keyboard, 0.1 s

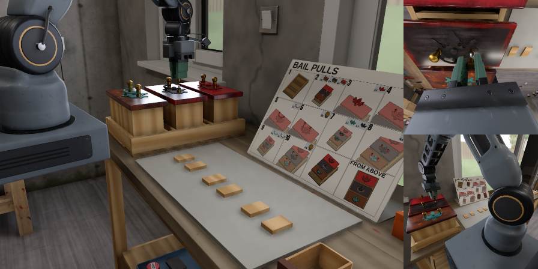R -73 166 1097, 0 100 0, 66 0 -75, 17. Base. Camera 376, 0 32 95, 100 0 0

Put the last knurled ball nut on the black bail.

> f3 x17
